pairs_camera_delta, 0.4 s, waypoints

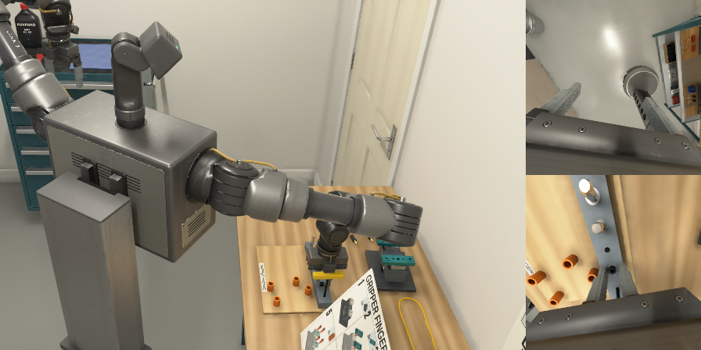R 178 317 1588, -6 82 57, 99 0 11, 22. L -623 -304 1690, -6 82 57, 87 32 -37, 110. Base. Camera 1201, 6 -82 -57

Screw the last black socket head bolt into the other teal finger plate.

R: position x=+0 y=+0 z=+1 rotation rx=-0.1 ry=-0.3 rz=+0.5 grip=-22 | L: position x=+0 y=+0 z=+0 | base forward=+0 left=+0 turn_left=+0.0
